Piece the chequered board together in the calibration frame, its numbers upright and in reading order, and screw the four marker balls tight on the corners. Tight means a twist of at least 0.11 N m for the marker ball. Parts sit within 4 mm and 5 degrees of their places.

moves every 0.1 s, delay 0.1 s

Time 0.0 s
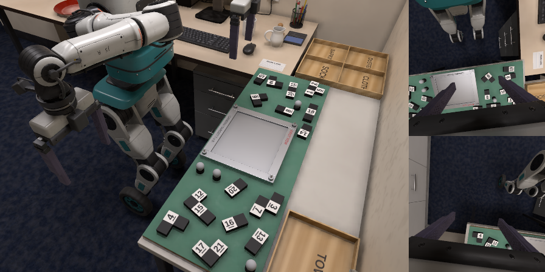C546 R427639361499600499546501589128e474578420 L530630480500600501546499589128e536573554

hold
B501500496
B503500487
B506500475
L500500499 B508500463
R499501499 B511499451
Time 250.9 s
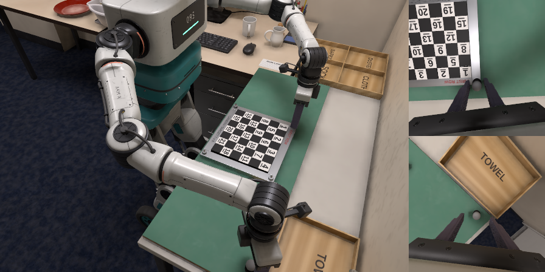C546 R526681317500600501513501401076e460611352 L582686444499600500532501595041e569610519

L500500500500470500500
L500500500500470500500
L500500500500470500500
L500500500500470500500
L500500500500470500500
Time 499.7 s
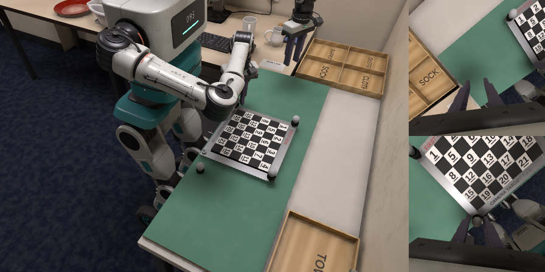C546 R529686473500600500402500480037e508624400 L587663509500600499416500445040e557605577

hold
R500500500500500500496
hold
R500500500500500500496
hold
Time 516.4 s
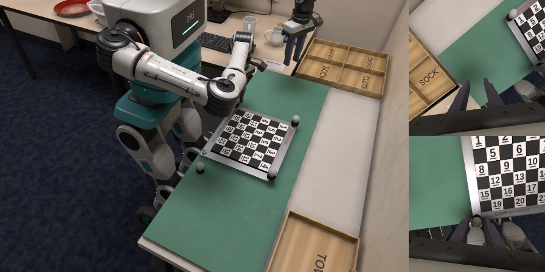C546 R529686473500600501439501421041e509619399 L587663509500600499416500445040e557605577

R500500500501470500500
R500500500501470500500
R500500500500470500500
R500500500500470500500
R499500500501470500500
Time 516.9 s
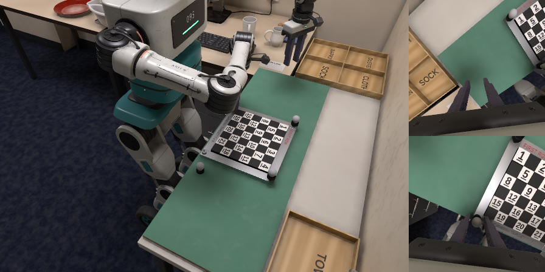C546 R528686472499600501492501400041e510616399 L587663509500600499416500445040e557605577

R499500500501470500500
R500500500500470500500
R500499500500470500500
R500500500501470500500
R500500500501470500500
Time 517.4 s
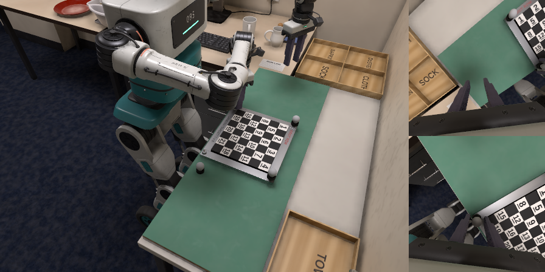C546 R528686472498600502548502412041e511614399 L587663509500600499416500445040e557605577

R500500500501470500500
R500500500500470500500
R500500500500470500500
R500500500501470500500
R500500500501470500500
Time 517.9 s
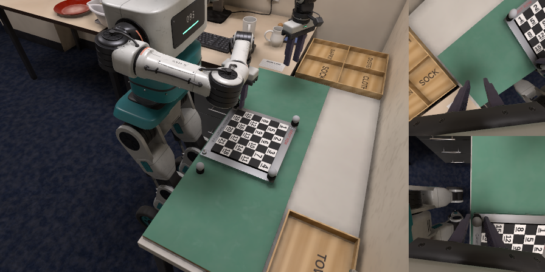C546 R528686471497600501588503453041e511612399 L587663509500600499416500445040e557605577

R500500500500470500500
R500500500500470500500
R500500500501470500500
R500500500501470500500
R500500500500475500500
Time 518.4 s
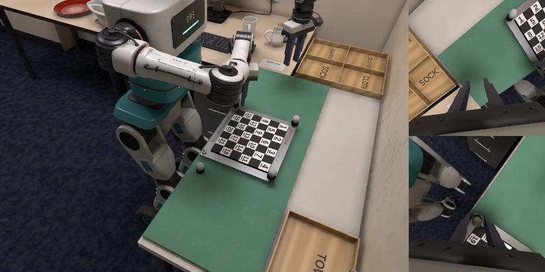C546 R529686471497600500600503509041e511610400 L587663509500600499416500445040e557605577

R500500500500487500500
hold
hold
hold
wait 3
R500500501500500500496
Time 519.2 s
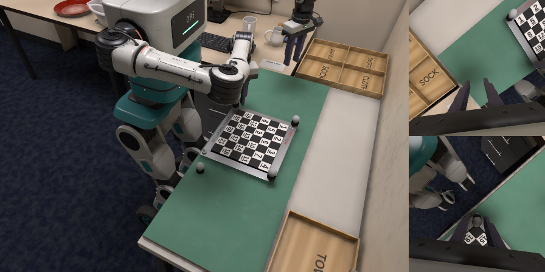C546 R529686471497600500598503521041e511609400 L587663509500600499416500445040e557605577

hold
R500500500
R500500500500500500496
hold
R500500500500500500496
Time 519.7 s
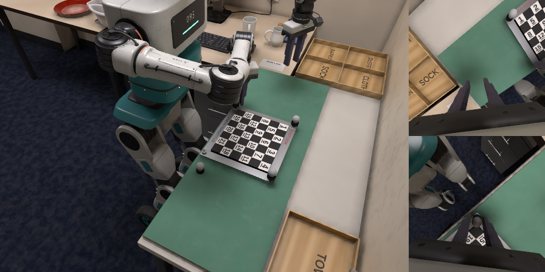C546 R529686471497600500598503521034e511609400 L587663509500600499416500445040e557605577

hold
R500500500500500500496
hold
R500500500500500500496
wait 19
R500500500500508500500
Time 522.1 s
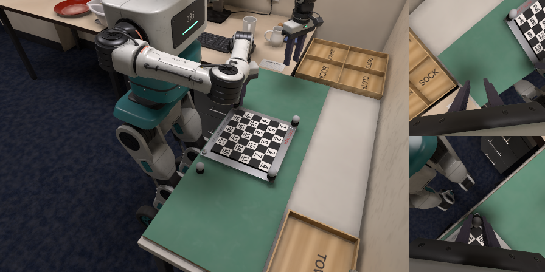C546 R529686471497600500598503521026e511609400 L587663509500600499416500445040e557605577

R500500500500523500500
R500500500499535500500
R500500500499539500500
R500500500500539500500
R500500500500539500500
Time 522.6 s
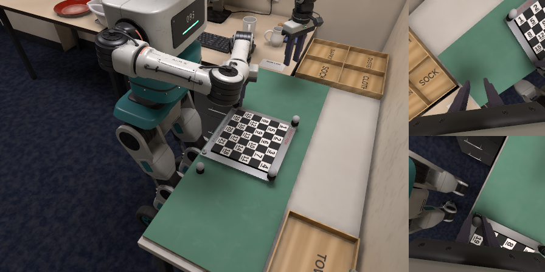C546 R529686471497600501595503468026e511611399 L587663509500600499416500445040e557605577

R500500500499539501500
R500500500499539501500
R500500500500539500500
R500500500500539500500
R500500500499538500500
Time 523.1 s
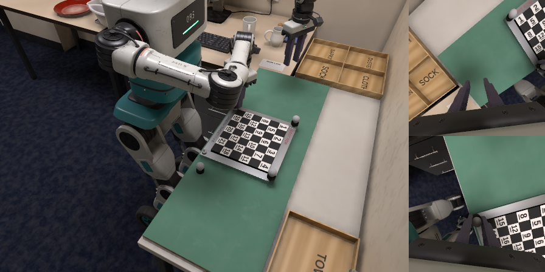C546 R528686472498600502547503412026e510614399 L587663509500600499416500445040e557605577

R500500500499538500500
R500500500499539500500
R500500500499539500500
R500500500499539500500
R500500500499539500500
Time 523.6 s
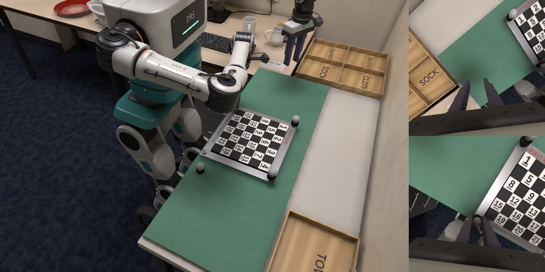C546 R528686472499600502475502403026e510616399 L587663509500600499416500445040e557605577

R500500500499539500500
R500500500499539500500
R500500500499539500500
R500500500500539501500
R500500500500539501500
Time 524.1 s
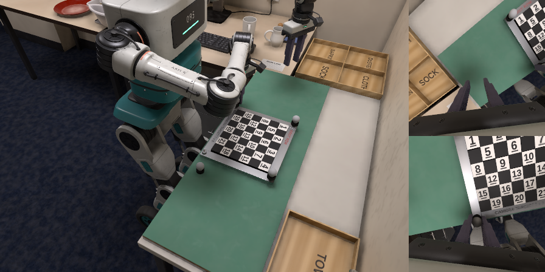C546 R529686473501600501416501446026e509620399 L587663509500600499416500445040e557605577

R500500500499531500500
R500500500499516500500
hold
hold
R500500500500500500515
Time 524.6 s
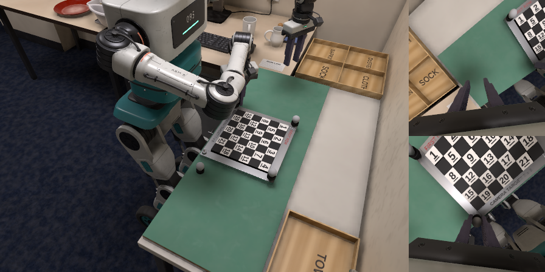C546 R529686473501600501402501480026e509622399 L587663509500600499416500445040e557605577

hold
hold
hold
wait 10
R500500500500494500500
R500500500500482500500
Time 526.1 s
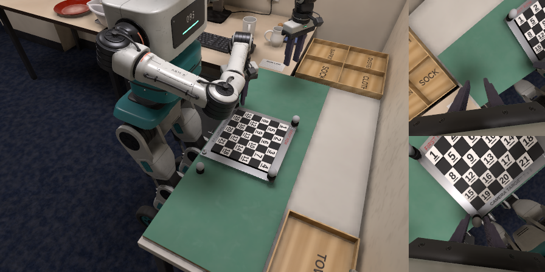C546 R529686473501600500402501480041e509622399 L587663509500600499416500445040e557605577

R500500500500473500500
R500500500501470500500
R500500500501470500500
R500500500500470500500
R500500501500470500500
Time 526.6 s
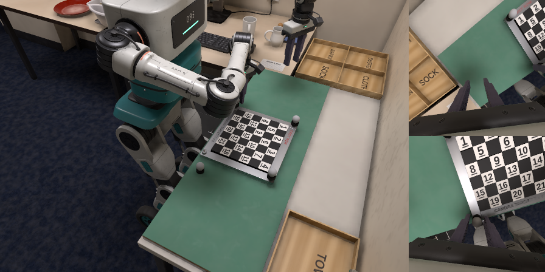C546 R529686473500600502426501433041e509618399 L587663509500600499416500445040e557605577

R500500500501470500500
R500500499501470500500
R500500500500470500500
R500500501500470500500
R500500500501470500500
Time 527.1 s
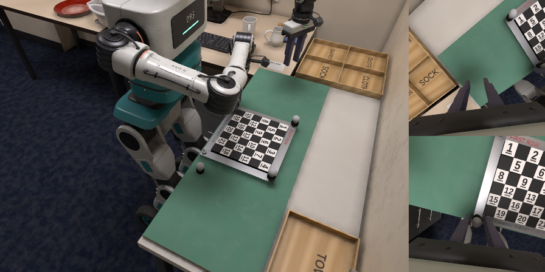C546 R528686473499600502475502403041e510616399 L587663509500600499416500445040e557605577

R499500500501470500500
R499500500500470500500
R500500500500470500500
R500500500501470500500
R500500500501470500500
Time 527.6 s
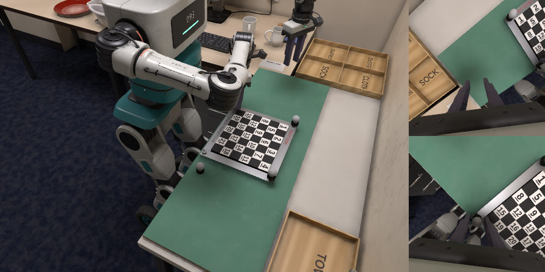C546 R528686472498600502532502405041e510614399 L587663509500600499416500445040e557605577

R500500500500470500500
R500499501500470500500
R500499501501470500500
R500500500501470500500
R500500499501470500500
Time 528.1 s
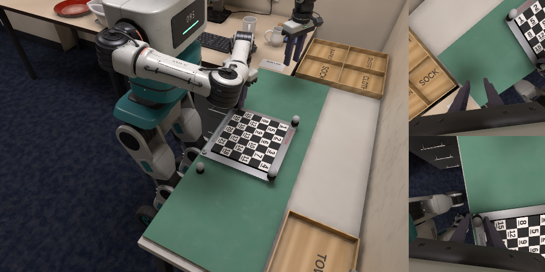C546 R528686472497600502579503438041e511611400 L587663509500600499416500445040e557605577

R500500500500469500500
R500500499500470500500
R500500500500470500500
R500500500501470500500
R500500500501470500500
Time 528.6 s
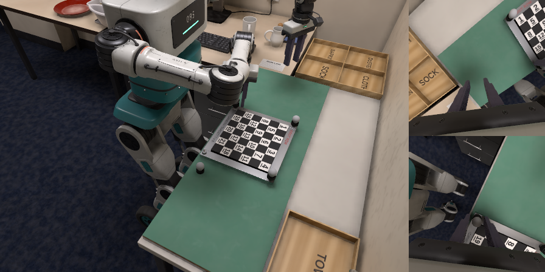C546 R529686471497600500600503492041e511610400 L587663509500600499416500445040e557605577

R501500499500476500500
R501500500500488500500
hold
hold
hold
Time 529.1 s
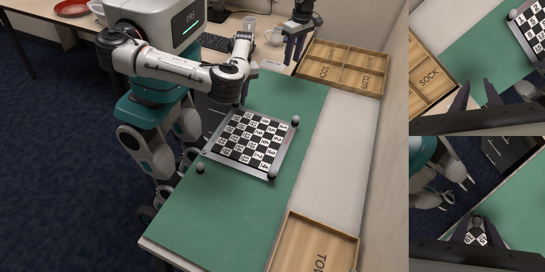C546 R529686471497600500598503520041e512609400 L587663509500600499416500445040e557605577

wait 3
R499500500500500500496
hold
R500500500
hold
R500500500500500500496
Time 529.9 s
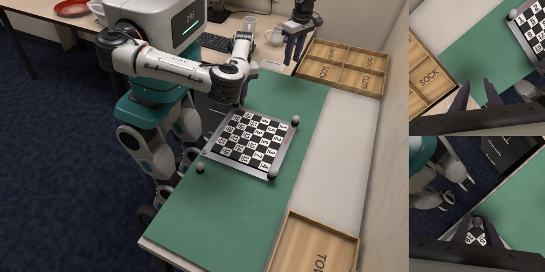C546 R529686471497600500598503520037e512609400 L587663509500600499416500445040e557605577

hold
R500500500500500500496
hold
R500500500500500500496
hold
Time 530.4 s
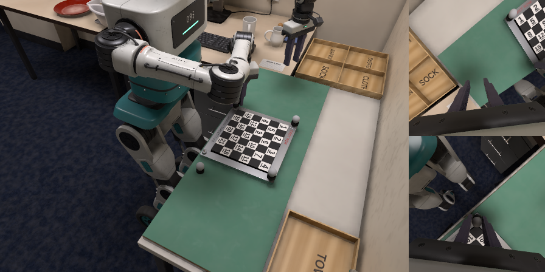C546 R529686471497600500598503520027e512609400 L587663509500600499416500445040e557605577

R500500500500500500496
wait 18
R500500500500507500500
R500500500500523500500
R500500500499535501500
R500500500499539501500
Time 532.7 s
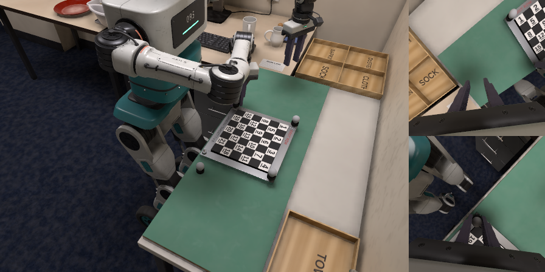C546 R529686471497600500600503497026e511610400 L587663509500600499416500445040e557605577

R500500500499539500500
R500500500500495500500
hold
hold
hold
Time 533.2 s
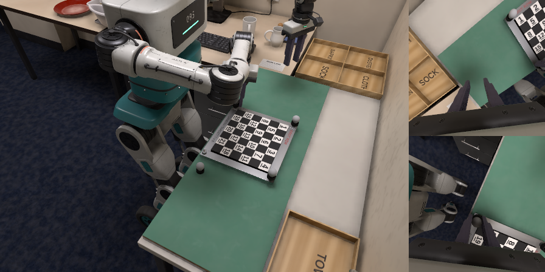C546 R529686471497600500598503479026e511610400 L587663509500600499416500445040e557605577

hold
R500500500500500500515
hold
hold
hold
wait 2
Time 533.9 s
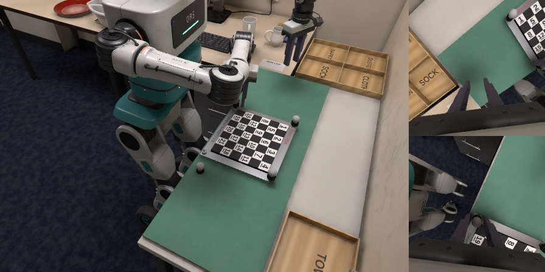C546 R529686471497600500598503479041e511610400 L587663509500600499416500445040e557605577

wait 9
R500500500500499500500
hold
R500500500500499500500
hold
hold
R500500499
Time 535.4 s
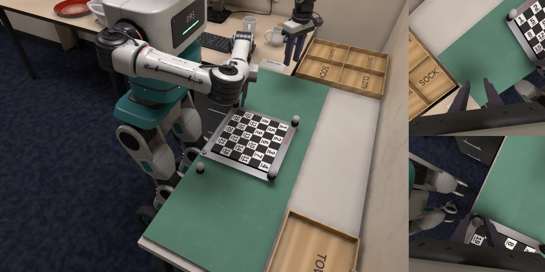C546 R529686471497600500598503480041e511610400 L587663509500600499416500445040e557605577

hold
hold
hold
hold
R500500500500500500496
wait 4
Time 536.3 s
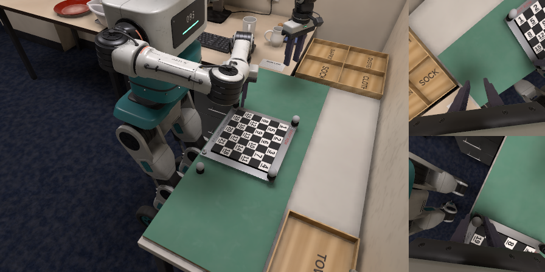C546 R529686471497600500598503480037e511610400 L587663509500600499416500445040e557605577

R500500500500500500496
hold
R500500500500500500496
hold
R500500500500500500496
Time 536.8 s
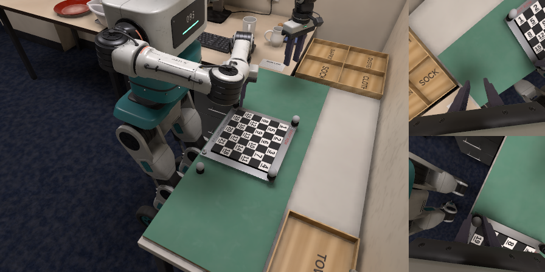C546 R529686471497600500598503480029e511610400 L587663509500600499416500445040e557605577

hold
R500500500500500500496
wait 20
R500500500500502500500
R500500500500506500500
R500500500500510500500
